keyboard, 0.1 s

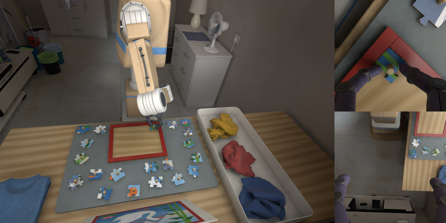R -390 189 858, 0 100 0, 19 0 -98, 126, tips 0 -74 146, 0 74 147. L -5 762 697, 0 100 0, 83 0 -56, 27, tips 0 23 146, 0 -21 146. Base. Camera 805, 7 68 73, 100 -10 0

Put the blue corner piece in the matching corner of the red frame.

L> a1 r1 z2
